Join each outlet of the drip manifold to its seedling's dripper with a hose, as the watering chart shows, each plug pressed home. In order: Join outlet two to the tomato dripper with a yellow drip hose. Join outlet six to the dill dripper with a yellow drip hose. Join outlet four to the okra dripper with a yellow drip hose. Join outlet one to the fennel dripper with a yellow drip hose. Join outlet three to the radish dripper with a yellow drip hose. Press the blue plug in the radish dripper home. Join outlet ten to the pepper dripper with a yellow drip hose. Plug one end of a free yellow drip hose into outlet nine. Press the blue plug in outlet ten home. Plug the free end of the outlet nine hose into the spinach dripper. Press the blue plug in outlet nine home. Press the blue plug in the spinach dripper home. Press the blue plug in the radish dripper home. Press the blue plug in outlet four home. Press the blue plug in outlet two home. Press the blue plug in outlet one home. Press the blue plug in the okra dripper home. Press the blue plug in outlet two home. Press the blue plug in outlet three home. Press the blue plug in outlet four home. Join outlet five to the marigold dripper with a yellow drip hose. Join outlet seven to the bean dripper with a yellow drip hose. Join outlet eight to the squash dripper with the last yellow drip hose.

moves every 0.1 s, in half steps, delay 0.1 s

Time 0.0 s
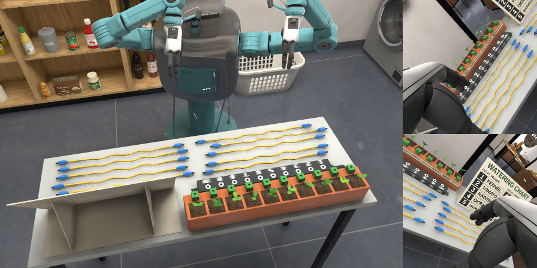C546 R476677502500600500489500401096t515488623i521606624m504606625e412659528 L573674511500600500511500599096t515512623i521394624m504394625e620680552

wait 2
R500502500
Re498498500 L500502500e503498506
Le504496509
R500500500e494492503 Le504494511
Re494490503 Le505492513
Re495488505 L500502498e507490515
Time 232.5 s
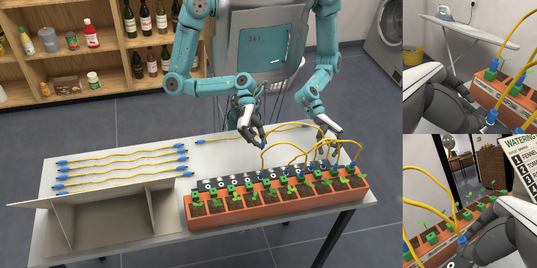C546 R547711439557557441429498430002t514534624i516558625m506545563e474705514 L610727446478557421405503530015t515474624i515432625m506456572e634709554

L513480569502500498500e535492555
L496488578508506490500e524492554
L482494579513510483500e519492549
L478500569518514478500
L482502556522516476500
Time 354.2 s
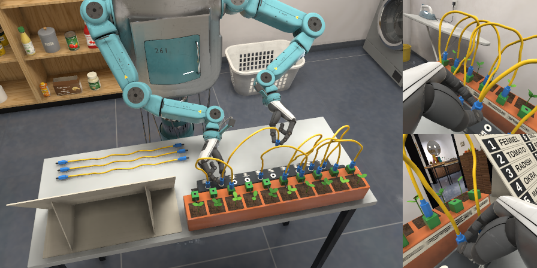C546 R512731418548556433421494439000t516537624i516558625m507545562e441692479 L562712443470558424407502538002t515465624i517441625m507454562e598663539

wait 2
Rt503523490i505477489
Rt501506498i501494498
Rt500499500i500501500
Rt500499500i500501500
Rt500499500i500501500
Rt500498500i500501500
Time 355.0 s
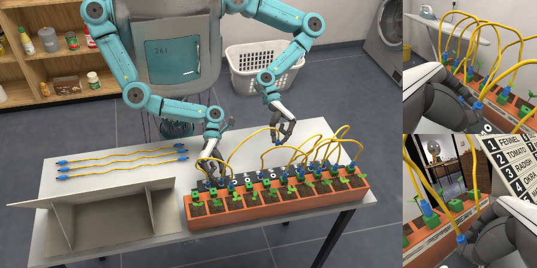C546 R512731418548557433421494439004t515534624i516562625m507545562e441691479 L562712443470558424407502538002t515465624i517441625m507454562e598663539

Ri500502500
hold
R502500498
R503500495t500497500m500499505
R503500495m500499506
hold
Rm499498505
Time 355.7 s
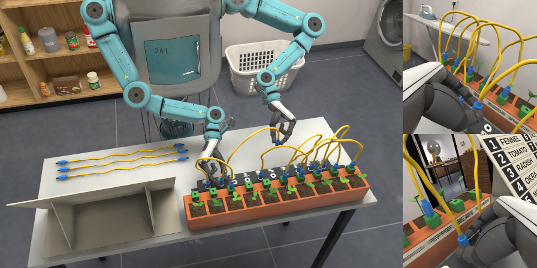C546 R513732417548557433421494439008t515531624i516564625m507544567e442691479 L562712443470558424407502538002t515465624i517441625m507454562e598663539

Rm499498504
Rm500499504
Rt500503500i500498500m500502504
Rt500504500i500497500m500502503
Ri500497500
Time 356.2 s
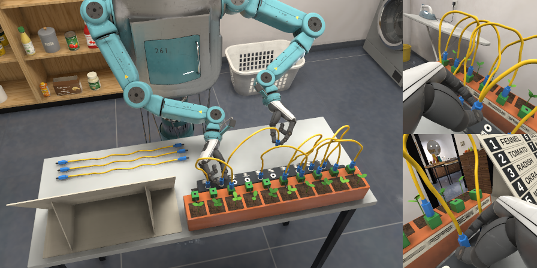C546 R513732417548557433421494439006t515532624i516563625m507543573e442691479 L562712443470558424407502538002t515465624i517441625m507454562e598663539

Rt500503500i500496500
Rt500501499i500498499
Rt502516494i503484494m500500498
Rt503529487i505471486m500500497
Rt505536482i507466481
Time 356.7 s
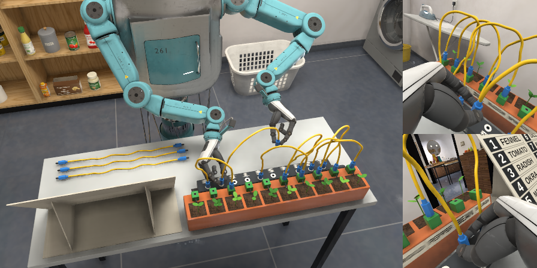C546 R513732417548557433421494439001t516535623i517559625m506544573e442691479 L562712443470558424407502538002t515465624i517441625m507454562e598663539

Rm500500497
Rm500500497
R500502500m500500497
R500508500499500496500m500500497
R498514500499500494500
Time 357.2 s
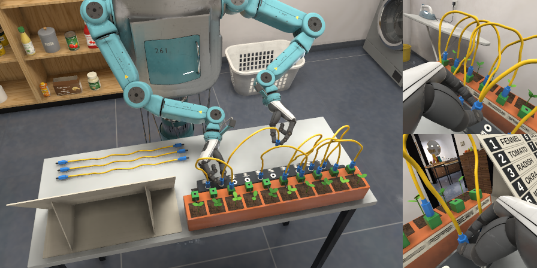C546 R513732417549556433421495439000t515536623i516559624m507544568e442691480 L562712443470558424407502538002t515465624i517441625m507454562e598663539

R498516500501500494500m500500497
R498516500501500496500
Rm500500497
R500514500
R500512500
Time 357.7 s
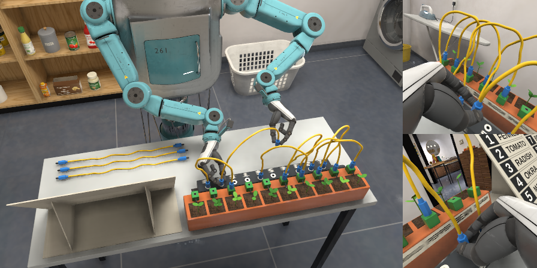C546 R512733417551553432421497439000t516536623i516559624m507544564e441692480 L562712443470558424407502538002t515465624i517441625m507454562e598663539

R500512500m500501498
R500514500
hold
R500516500
hold
R500516500
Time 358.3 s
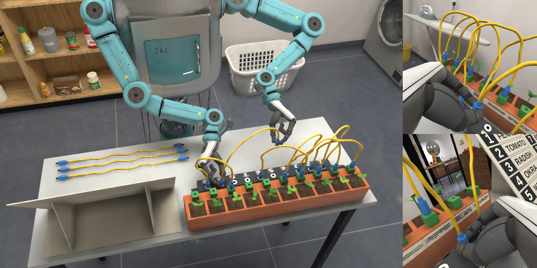C546 R512734417551553432421497439001t517536623i516559624m507545562e441692480 L562712443470558424407502538002t515465624i517441625m507454562e598663539

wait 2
R500512500
R500508498
R500506498t502534482
R500504500
R500504500
hold
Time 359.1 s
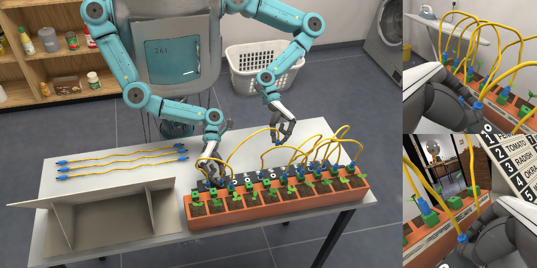C546 R512733417550554432421497439001t516536623i516559624m507545562e441692480 L562712443470558424407502538002t515465624i517441625m507454562e598663539

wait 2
R500502500
R500500500
R500498500
R500496500
R500496500
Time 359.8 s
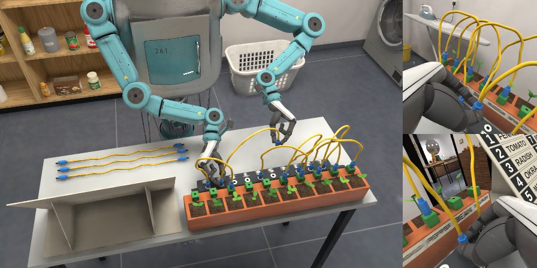C546 R512733417550554433421498439001t515536623i516559624m507545562e441692480 L562712443470558424407502538002t515465624i517441625m507454562e598663539

R500494500
hold
hold
hold
R498494500
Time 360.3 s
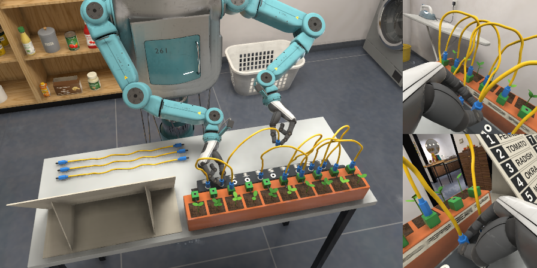C546 R513733417550554433421498439001t514536623i516559624m507545562e441692480 L562712443470558424407502538002t515465624i517441625m507454562e598663539

hold
hold
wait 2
R498496500t507534482
hold
hold
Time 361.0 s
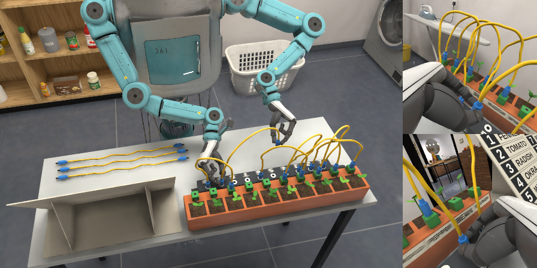C546 R513732417551554433421498439001t514536623i516559624m507545562e441692480 L562712442470558424407502538002t515465624i517441625m507454562e598663539

hold
hold
hold
R498494500
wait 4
R498494500
hold
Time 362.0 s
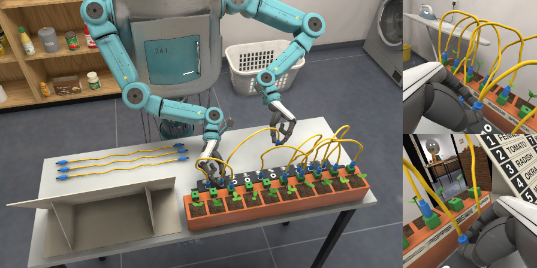C546 R513732417551554433421498439001t514536623i516559624m507545562e441692480 L562712442470558424407502538002t515465624i517441625m507454562e598663539

hold
hold
hold
R498494500
R498494500
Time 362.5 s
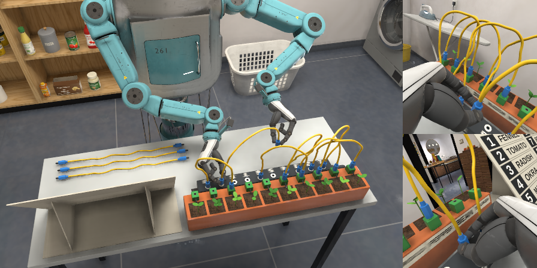C546 R512731417551554433421498439001t515536623i516559624m507545562e440692479 L562712443470558424407502538002t515465624i517441625m507454562e598663539

R500494500
R498494500
R500494500
R500494500
R500494502
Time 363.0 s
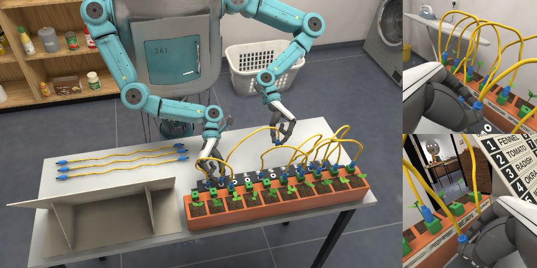C546 R512729417550554433421498439001t515536623i516559624m507545562e440692479 L562712443470558424407502538002t515465624i517441625m507454562e598663539

R500496500
hold
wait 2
R500502502
R502504502
R504506501500500498500
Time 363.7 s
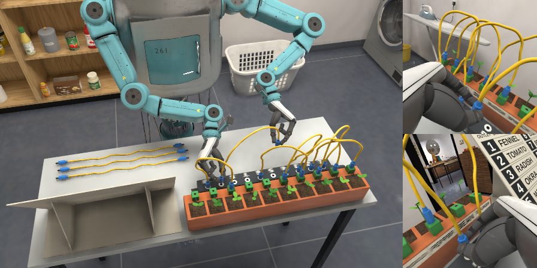C546 R512729417550554433421498439001t515536623i516559624m507545562e440692479 L562712443470558424407502538002t515465624i517441625m507454562e598663539

R502504500t507534482i507467482
R500506500
R498508500
R500508502
R500510500
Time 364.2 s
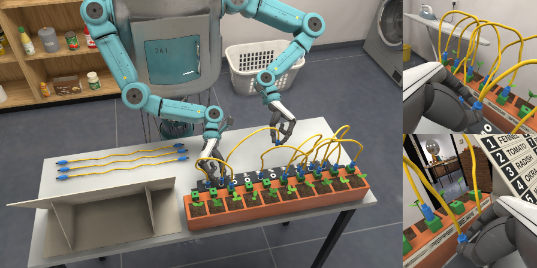C546 R513731417551553432421498439001t517536623i516559624m507545562e440692480 L562712443470558424407502538002t515465624i517441625m507454562e598663539

R500508502
R500500500500500500500
hold
hold
hold
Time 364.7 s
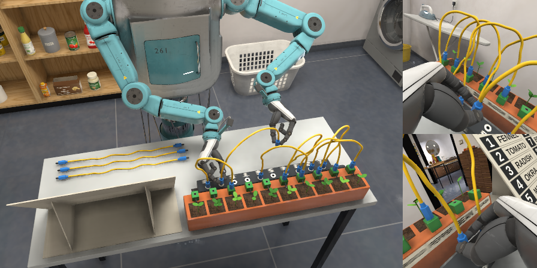C546 R512731417551553432421498439001t518536623i516559624m507545562e440692480 L562712443470558424407502538002t515465624i517441625m507454562e598663539

hold
Rt503534482
hold
hold
R498500500
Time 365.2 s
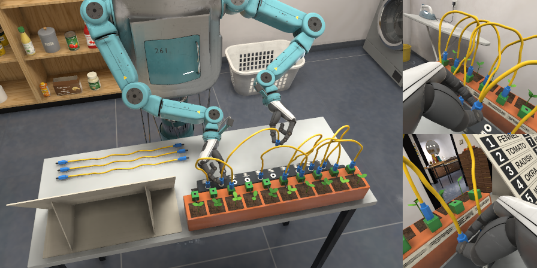C546 R513731417551553432421498439001t517536623i516559624m507545562e440692480 L562712443470558424407502538002t515465624i517441625m507454562e598663539

R496500501
R496504501
R500506500
R500508500
hold
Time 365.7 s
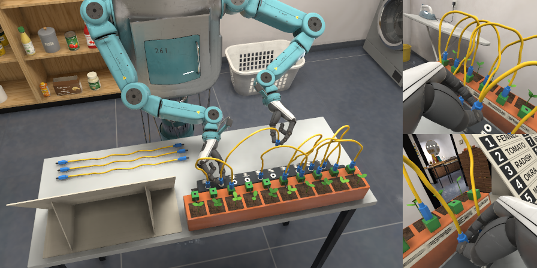C546 R512731417551553432421498439001t517536623i516559624m507545562e440693480 L562712443470558424407502538002t515465624i517441625m507454562e598663539

R500506500
hold
hold
hold
R502504500500500502500
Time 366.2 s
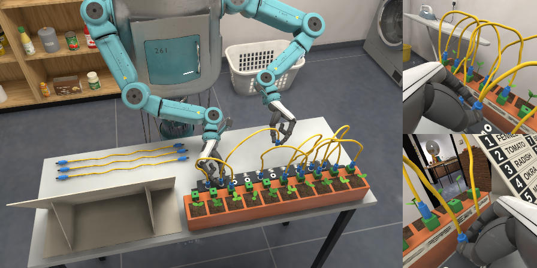C546 R512732417551553432421498439001t517536623i516559624m507545562e440693480 L562712443470558424407502538002t515465624i517441625m507454562e598663539

R502508500499500504500
R502510500497500505500
R500512502497500505500
R500512502497500505500t502534482i507466481
R502512500499500504500
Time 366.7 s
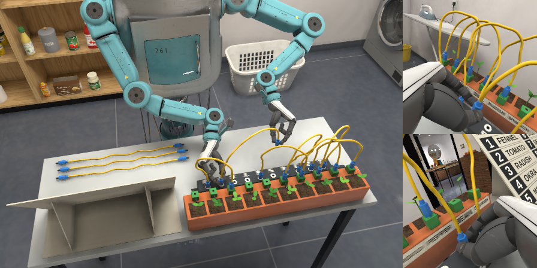C546 R512733417549552430421493439001t517536623i516559624m507545562e442692481 L562712443470558424407502538002t515465624i517441625m507454562e598663539

R502514500
hold
R500510500 Lt503485495i502518493
R500510500
R500512500
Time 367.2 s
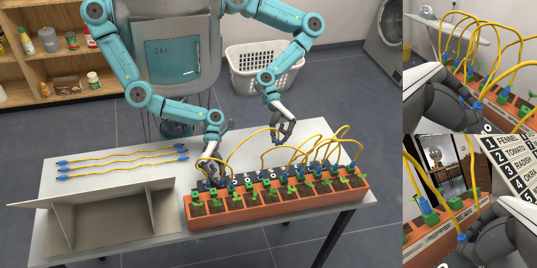C546 R512734417549553430421492439001t517536623i516559625m507545562e443692482 L562712443470558424407502538003t515465624i516442625m507454562e598663539

R500514500
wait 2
R500512498t501533483
R500508498
R500502500
R500496500
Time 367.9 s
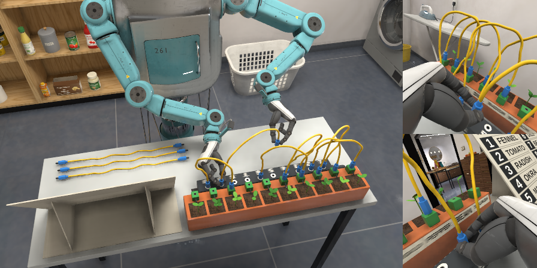C546 R512734417549553430421492439001t517536623i516559625m507545562e442692482 L562712443470558424407502538003t516466624i516442625m507454562e598663539

R500492500
R500488500
R500488500
hold
R498496500 Lt501484495
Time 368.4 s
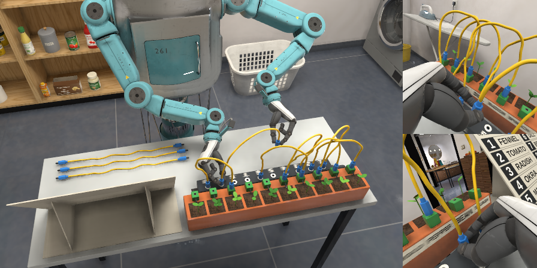C546 R513733417548554431421493439001t514536623i516559625m507545562e442692481 L562712442470558424407502538003t516466624i516442625m507454562e598663539

R498498500
hold
hold
hold
R500500500500500500500
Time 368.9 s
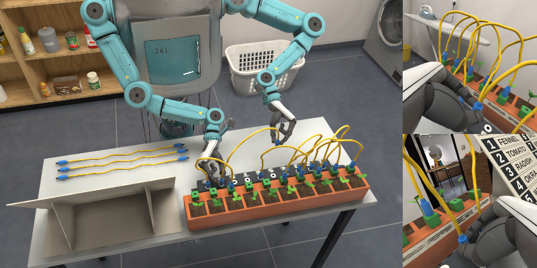C546 R513732417549553431421493439001t514536623i516559625m507545562e442692481 L562712443470558424407502538003t515466624i516442625m507454562e598663539

hold
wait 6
R500500500t504530486i506469483
Rt502515495i503485495
Rt500499500i499500500
Ri500501500
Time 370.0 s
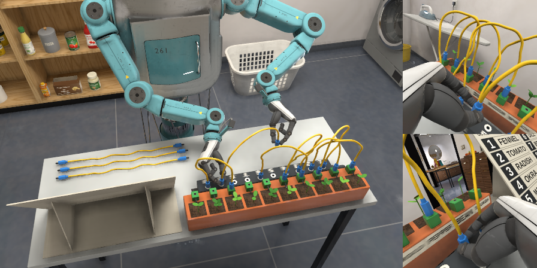C546 R513733417549553431421493439002t515536623i516560625m507545562e442692481 L562712443470558424407502538003t515466624i516442625m507454562e598663539

Rt499499500i499501500
Rt500499500i500501500
Rt500497500i500503500
Rt500493500i500506500m500499505
Rt501494500m500499504
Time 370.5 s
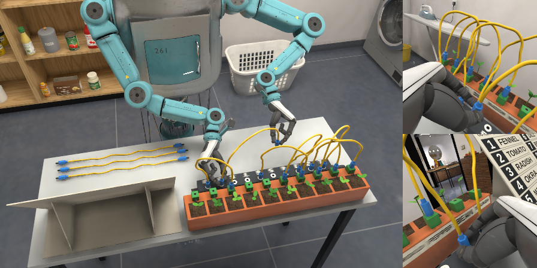C546 R513732417549553431421493439009t514531624i516564625m507545563e442692481 L562712443470558424407502538003t515466624i516442625m507454562e598663539

Ri500502500m500499508
Rt501499501m500499507
Rm500500506 Lt502482494i503516493
Rm500500502
R497498505m499500502
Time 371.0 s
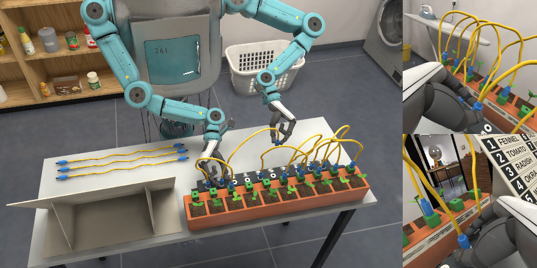C546 R513732417549553431421493439013t515527625i516567625m507543573e442692481 L562712443470558424407502538003t515466624i516442624m507454562e598663539

R490496514
R483496517
R481494518
R475496517
R466496516502500500500
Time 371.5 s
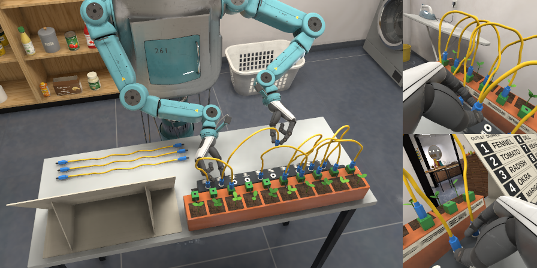C546 R507731422549553431421493439013t515527625i516567625m506543574e436695481 L562712443470558424407502538003t514466624i516442624m507454562e598663539

R463496511504498499500
R461496507506498499500
R466498494508498499500
R474500479507498497500e466496480
R484504468506498497500
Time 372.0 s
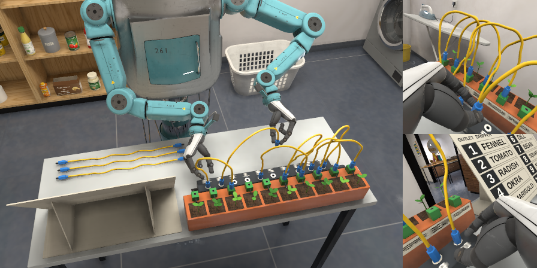C546 R499731422551556435422498437013t515527625i516567625m506543574e424698478 L562712443470558424407502538003t514466624i516442624m507454562e598663539

R494506469504498499500
R503504473
R510504480
R512504486
R510502490502500500500
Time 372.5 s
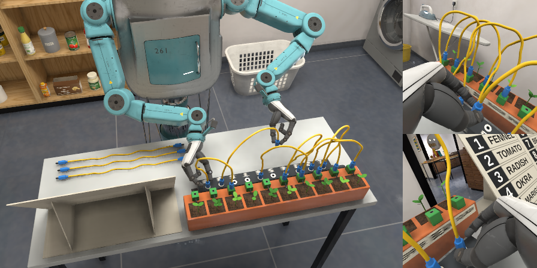C546 R500732415551557436423499437013t515527625i516567625m506543574e426696476 L562712443470558424407502538003t514466624i516442624m507454562e598663539

R507500495
hold
hold
R502500500t500502500
R504500499t500506500i500496500
R504500499
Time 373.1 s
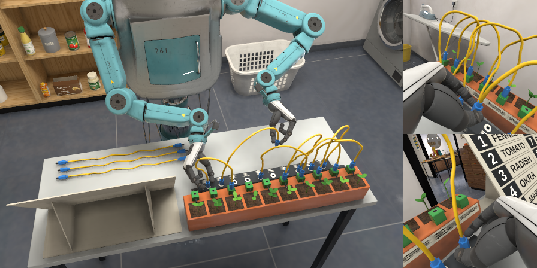C546 R501732414552558437423500436010t515529625i516566625m506543574e427695476 L562712443470558424407502538003t514466624i516442624m507454562e598663539

Rt500506500
Rt500505500i500496500
Rt500503500i500496500
Rt500500499i500496500
Rt501509497i501493498
Rt502524490i503479491m500500498
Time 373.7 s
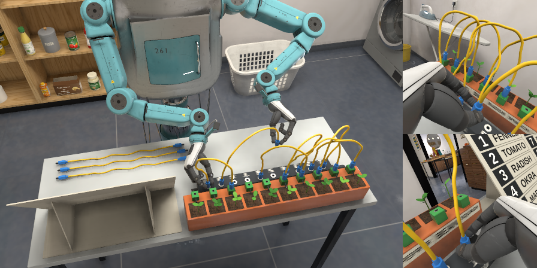C546 R501732414552558437423500437002t516534624i516560625m506543574e427695476 L562712443470558424407502538003t514466624i516442624m507454562e598663539

Rt504537482i506468483m501500497
Rt505539480i507466481
Rm500500497
Rm500500497
Rm500500497
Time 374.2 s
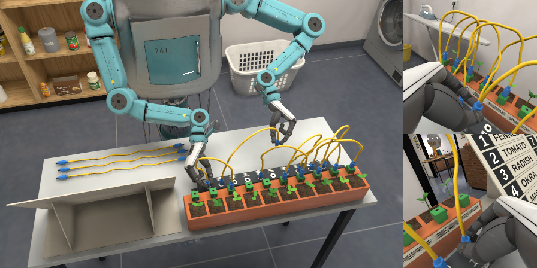C546 R502732414552558437423500436000t516537624i516559625m506543570e427695476 L562712443470558424407502538003t514466624i516442624m507454562e598663539

Rm500500497
hold
R496496501m500500497
R496494501
R498494500t505537480m500500497
R498494500
hold
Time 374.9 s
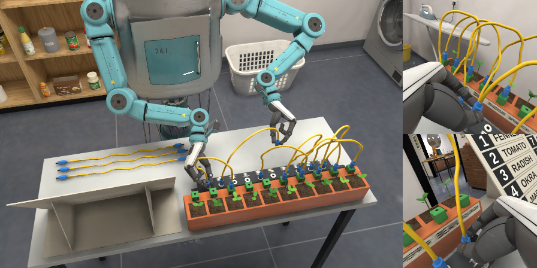C546 R502732414552558437423500436000t515537624i516559625m507543564e427695476 L562712442470558424407502538003t514466624i516442624m507454562e598663539

Rm500501499
hold
hold
hold
hold
Lt501482493i503515494
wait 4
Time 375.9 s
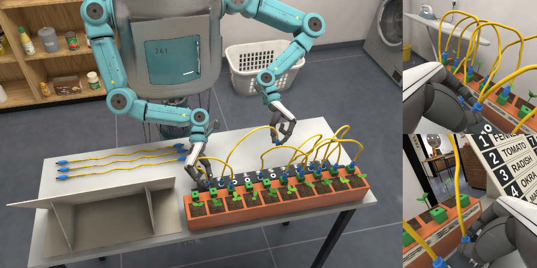C546 R502732414552558437423500436000t515537624i516559625m507544563e427695476 L562712442470558424407502538002t513465624i517442625m507454562e598663539

hold
Lt505483494
R500500500500500500500
hold
hold
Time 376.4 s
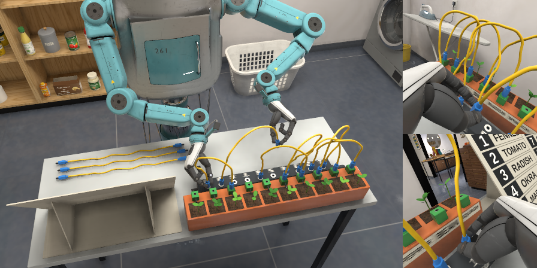C546 R502732414552558437423500436000t515537624i516560625m507544563e428695476 L562712443470558424407502538002t513466624i517442625m507454562e598663539

hold
Rt503525489i504476489
Rt501506498i501494498
Rt500499500i500501500
Rt500499500i499501500
Rt500499500i500501500
Rt500498500i500502500
Rt500493500i500505500m500500502 Lt505482494
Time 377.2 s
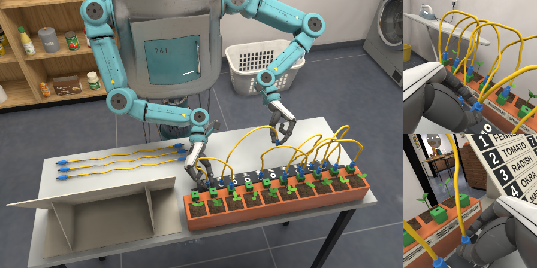C546 R502732414552558437423500436006t515533624i516563625m507544563e427695476 L562712443470558424407502538002t513466624i517442625m507454562e598663539

Rt500492500i499505500m500500506
Rt500495500i499503500
Ri499499500m500500506
Rm500500502
Rt500501500m500500502
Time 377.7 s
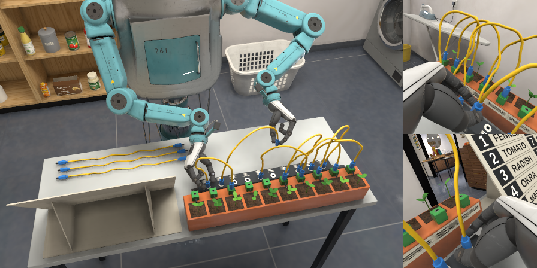C546 R502732414552558437423500436013t515527624i515566625m507544570e427695476 L562712443470558424407502538003t514466624i517442625m507454562e598663539

R496498503m499500502
R490492510
R481486520498500500500m500500502
R477482527m500500502
R473478531
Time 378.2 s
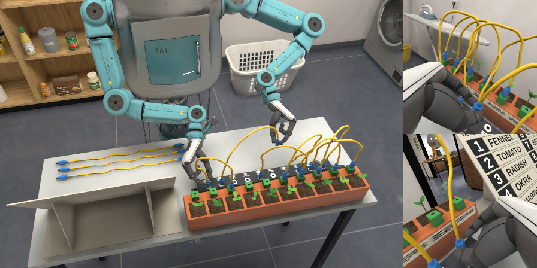C546 R498729418552558437423499436012t515528624i515566625m506544573e423697477 L562712443470558424407502538003t514466624i517442625m507454562e598663539

R467472533m500500502 Lt505482494i501515494
R458470534m500500501e453506497
R442480535501498504500e438504497
R425492534504494509500e426514516
R416500532505492517500e416522538
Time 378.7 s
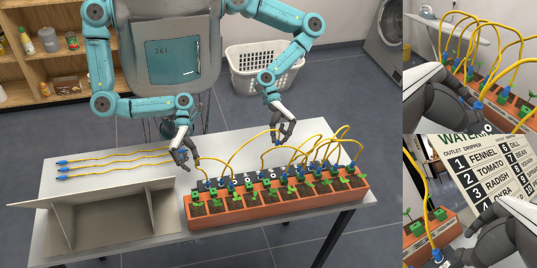C546 R484724428551560439424498435012t515528624i515566625m506544574e408699478 L562712443470558424407502538003t516466624i516442625m507454562e598663539

R413500526506488523500e416512532
R417498522507486527500e419492511
R422498517509484529500e424480496 L498500498500498500500
R425498514510484531500e429474491 L491500498500494502500
R427496512510484531500e433470490 L483498497501492504500
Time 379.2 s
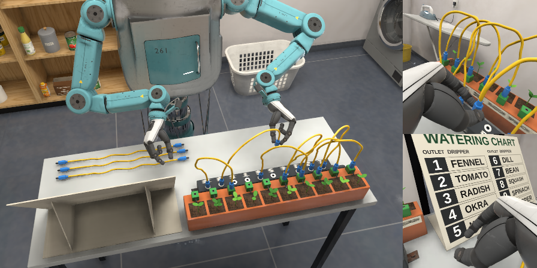C546 R460724435540578452437485423012t515528624i515566625m506544574e386698482 L561712442472557423406501535003t517466624i516442625m507454562e597664539

R430496509510484531500e437466491 L478498494499488506500
R434498506510484531500e442462493 L476498492499486506500t501482494
R436498504510484533500 L472498493499484506500
R436498504510484533500 L468496492499480506500e470548471
R438498504510484531500 L464498491499478506500e458564469
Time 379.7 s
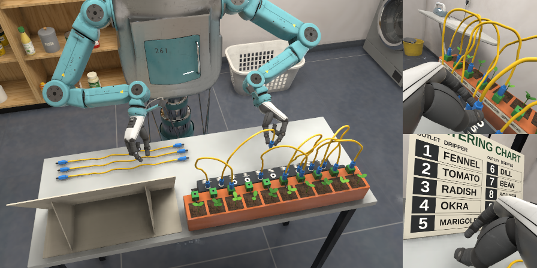C546 R443724437524590463454477414012t515528624i515566625m506544574e370687480 L555711441479556420403496523003t516466624i516442625m507454562e592673532

R437498502510484531500 L459498489499474506500t501481493i503517494e447572467
R438498497510484531500 L459498487499472504500t501482494i503515494e434574462
R438498497510484531500 L457498486500470502500t501482493i503517493e421574458
R438496495510484531500 L452498485500466502500t502480492i503519492e406572453
R438496495510484531500 L450498483500464502500t502478491i503521491e395564451
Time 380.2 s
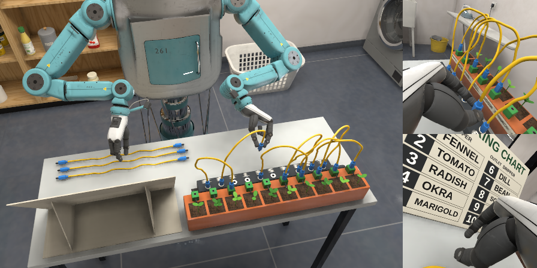C546 R426723437502597474475475406012t515528624i515566625m506544574e358676481 L544711437499555416400492496002t515465624i516442625m507454562e573692522

R438500493510484531500 L450500481500464500500t502480493i504518493e391550451
R435502492510482531500 L453500476500464498500t501483494i503516494e390538454
R433500488510484531500 L459498475500466498500e385532463
R428502485512484530500 L469500473500466500500e381526474
R424506484510484531500 L482500469500466500500t502483494i502517493e393510471
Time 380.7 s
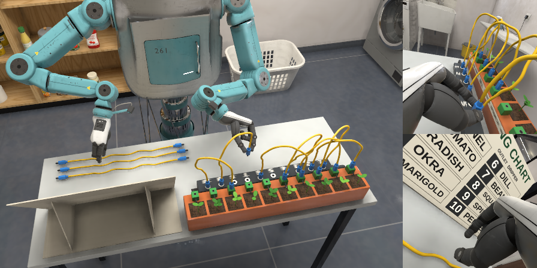C546 R407723435477596482496481402012t515528624i515566625m506544574e349664484 L534711431526555421407492464002t515465624i516441625m507454562e542703511

R422510484510484531500 L491500461500468500500e415492461
R421516482509484529500 L497502454498474500500e444478453
R425522480509486527500 L507502450498484500500t503479492i504520491e473472452
R432524484509488525500 L515500452500492500500t503475489i504524489e493474461
R441524489506488521500 L523500459t504471487i503527486
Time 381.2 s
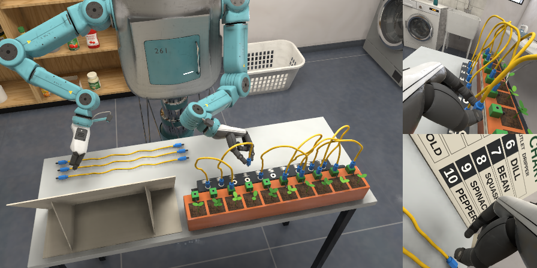C546 R385728431455588486514491401012t515528624i515566625m506544574e343655490 L535711420542555428416492446000t513464623i522442625m507454562e529698500

R451522491505490517500 L526500467t506476490i499524488
R458518492505492515500 L529502472t508485495i499517493m500500499
R468514494504494511500 L530504476t510485495i502515494
R477508496501496508500 L528504478i503515494
R487504498501498504500 L525502483t502487496i502513496m500501501
